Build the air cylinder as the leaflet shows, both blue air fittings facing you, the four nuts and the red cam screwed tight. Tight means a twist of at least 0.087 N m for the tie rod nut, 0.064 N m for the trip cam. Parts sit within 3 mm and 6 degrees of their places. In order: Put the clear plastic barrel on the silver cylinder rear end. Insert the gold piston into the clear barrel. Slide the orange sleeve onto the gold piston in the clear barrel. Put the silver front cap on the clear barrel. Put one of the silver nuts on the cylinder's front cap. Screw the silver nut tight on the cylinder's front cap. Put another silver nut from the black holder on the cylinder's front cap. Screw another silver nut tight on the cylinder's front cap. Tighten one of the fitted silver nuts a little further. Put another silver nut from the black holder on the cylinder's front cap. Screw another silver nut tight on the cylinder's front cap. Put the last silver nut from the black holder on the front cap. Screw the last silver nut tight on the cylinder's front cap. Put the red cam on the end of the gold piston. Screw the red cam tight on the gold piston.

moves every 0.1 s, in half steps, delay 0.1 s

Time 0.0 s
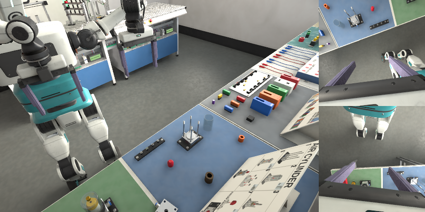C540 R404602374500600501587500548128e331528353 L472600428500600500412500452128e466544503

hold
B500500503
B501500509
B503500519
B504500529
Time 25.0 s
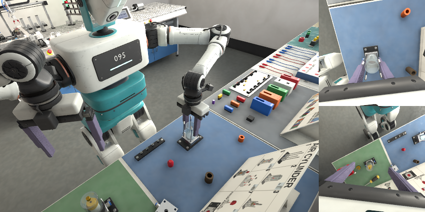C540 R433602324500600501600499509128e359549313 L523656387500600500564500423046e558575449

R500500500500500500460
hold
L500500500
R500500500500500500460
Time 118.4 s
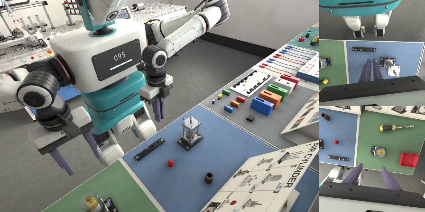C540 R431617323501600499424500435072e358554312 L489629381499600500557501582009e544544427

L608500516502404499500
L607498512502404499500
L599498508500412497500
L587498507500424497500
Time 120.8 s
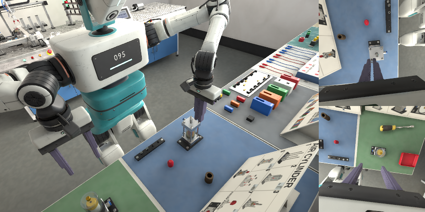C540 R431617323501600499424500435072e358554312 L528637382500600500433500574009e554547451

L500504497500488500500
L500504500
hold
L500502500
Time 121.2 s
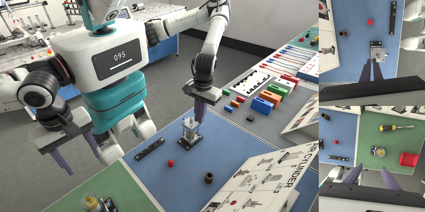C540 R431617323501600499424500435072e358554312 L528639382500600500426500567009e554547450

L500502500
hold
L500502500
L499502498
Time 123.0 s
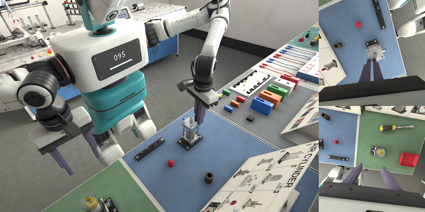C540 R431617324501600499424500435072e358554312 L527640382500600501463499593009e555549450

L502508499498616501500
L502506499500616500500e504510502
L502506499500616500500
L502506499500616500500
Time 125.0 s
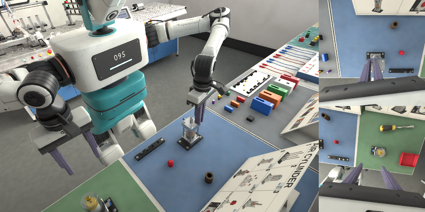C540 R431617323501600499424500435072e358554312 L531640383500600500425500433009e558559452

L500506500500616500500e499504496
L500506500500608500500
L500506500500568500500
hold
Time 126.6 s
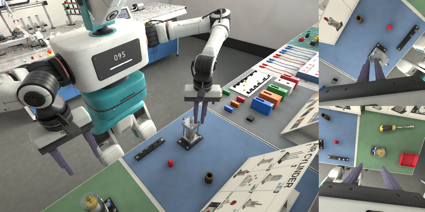C540 R431617323501600499424500435072e358554312 L529640382500600500401500511016e558561452

L500506500500406500500
L499504498500394500500e498494494
L499500498501392502500
L500500500501392502500
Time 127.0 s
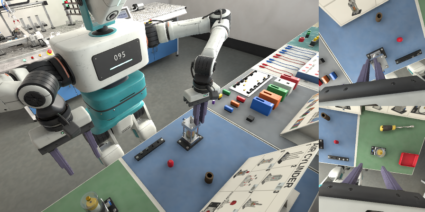C540 R431617323501600499424500435072e358554312 L530641382500600500412500453016e558560452

L501500502500392500500e498494497
L501500502500392500500
L500498500500394500500
L500498500500394500500e498488501
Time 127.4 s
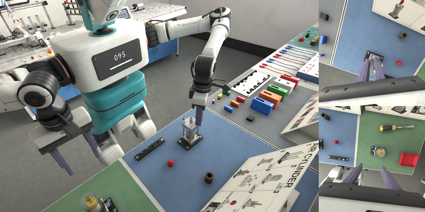C540 R431617323501600499424500435072e358554312 L531641384500600500475500403016e557559452

L500498500500392500500
L500500500500392500500
L500500500500392500500
L500498500500392500500e497488500
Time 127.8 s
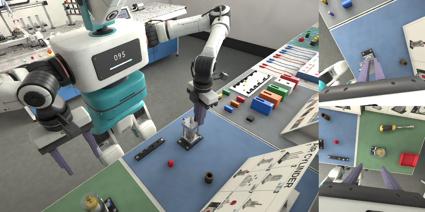C540 R431617323501600499424500435072e358554312 L531641385500600500553500415016e557557451

L500498500500392500500
L500500500500392500500
L500500500500392500500
L500500500500392500500e497486500
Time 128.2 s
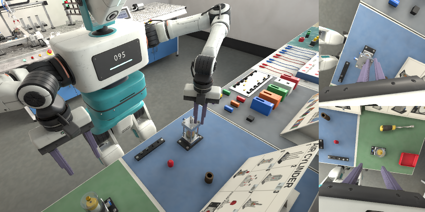C540 R431617323501600499424500435072e358554312 L529641386500600500598500482016e557556451

L500500500500394500500
L499500498500394500500
L500500500500392500500
L500500500502392499500e496486495
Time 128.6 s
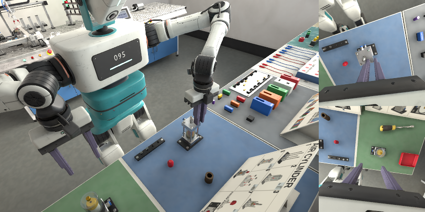C540 R431617323501600499424500435072e358554312 L527641385500600500580500559016e556554451

L500500500502392499500
L499500498500392500500
L500500500500400500500
L500498500500420500500e495486497
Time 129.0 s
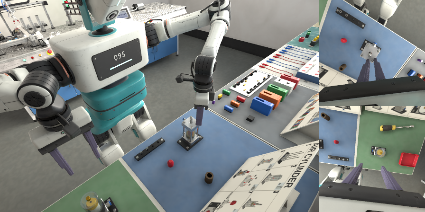C540 R431617323501600499424500435072e358554312 L527641383500600500511500599016e555551450

L500498500500442500500
L500500500500462500500
L500500500500478500500
hold
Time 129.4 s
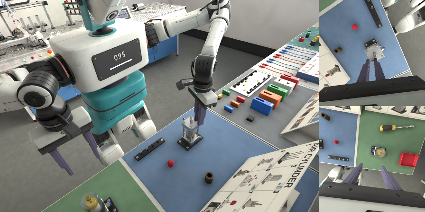C540 R431617323501600499424500435072e358554312 L527640382500600500464500593016e555549450

hold
L500500500500500500484
hold
hold
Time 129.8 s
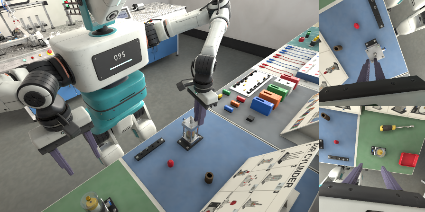C540 R431617323501600499424500435072e358554312 L527640382500600500460500592016e555549450

L502500499
L502500499500504500500
L502500499500540500500
L502500499500586500500
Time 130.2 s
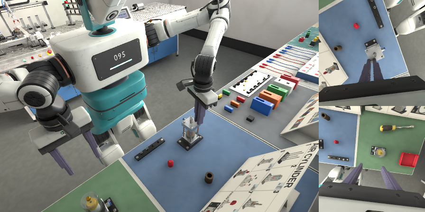C540 R431617323501600499424500435072e358554312 L527640382500600500461500592009e555549450

L502500499499608498500
L502500499499614498500e502508503
L502502499500614500500
L502502499500614500500
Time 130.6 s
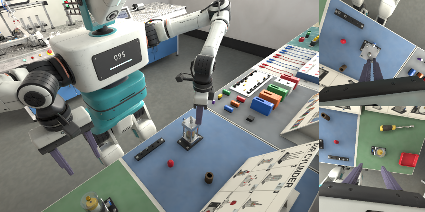C540 R431617323501600499424500435072e358554312 L527640384500600500534500594009e556552450

L500502500498614501500e502508503
L499502498498614501500
L499502498500614500500
L499500498500614500500
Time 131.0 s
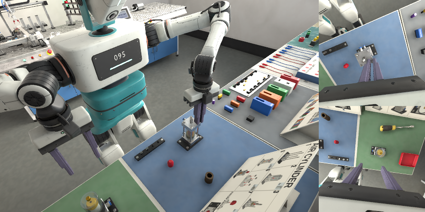C540 R431617323501600499424500435072e358554312 L528640386500600500594500534009e556554451

L499500498498614501500e501508502
L499500498498616501500
L499500498500616500500
L499500498500614500500
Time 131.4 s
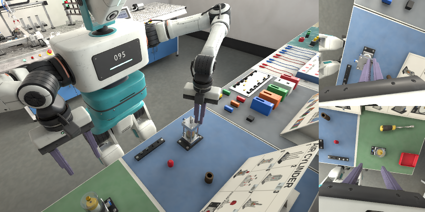C540 R431617323501600499424500435072e358554312 L530640386500600500587500450009e557556451

L498500497500614500500e501502502
L497500500501614502500
L497500500501614502500
L497500500500614503500
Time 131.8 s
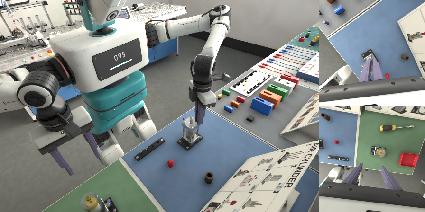C540 R431617323501600499424500435072e358554312 L531640385501600500517500402009e557558451

L497500500498614501500e500504500
L498500501500614500500
L498502501500616500500
L498502501500614500500
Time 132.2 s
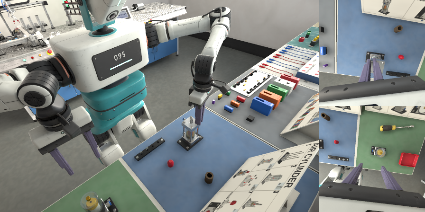C540 R431617323501600499424500435072e358554312 L531640383500600500436500423009e558559452

L498502501500614500500e499504496
L498502501502612499500
L500502503502576499500
L500502503501530502500
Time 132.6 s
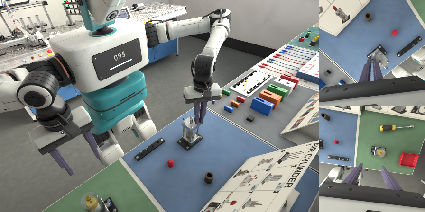C540 R431617323501600499424500435072e358554312 L530641382500600500400500499009e558561452

hold
hold
L500502503502498499515
L500502503502498499507
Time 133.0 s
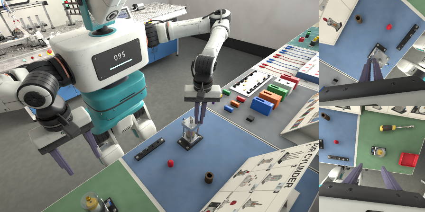C540 R431617323501600499424500435072e358554312 L529641382500600500401500513009e558561452

hold
hold
L500500500500496500500
L500498500500462500500
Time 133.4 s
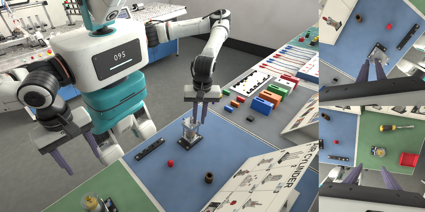C540 R431617323501600499424500435072e358554312 L529641382500600500401500512016e558561452

L500498500500420500500
L500498500500398500500e500492503
L499500498500392500500
L499500498500392500500e498490497
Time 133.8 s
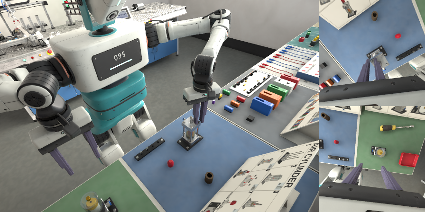C540 R431617323501600499424500435072e358554312 L530641382500600500407500463016e558560452

L502500499500392500500
L502498499500392500500
L500500500500392500500
L500500500500392500500e498490501
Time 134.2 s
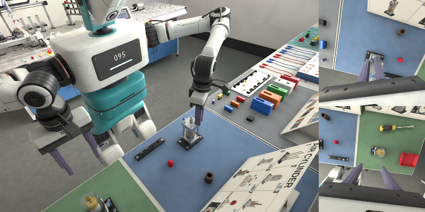C540 R431617323501600499424500435072e358554312 L531640384500600500464500407016e557559452

L500500500500392500500
L498500501500392500500
L500500500499394498500e498488501
L500500500499394498500
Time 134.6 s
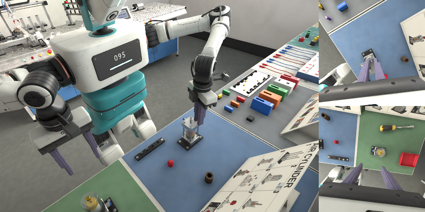C540 R431617323501600499424500435072e358554312 L530640385500600500545500411016e557558452

L500500500500392500500
L500500500500392500500
L500500500500392500500e498490501
L500500500500392500500
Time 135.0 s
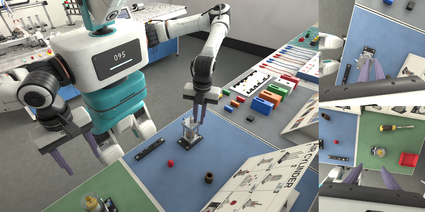C540 R431617323501600499424500435072e358554312 L529640386500600500596500472016e557556451

L500500500500392500500
L500500500500392500500e498490501
L500500500500392500500
L500500500500392500500
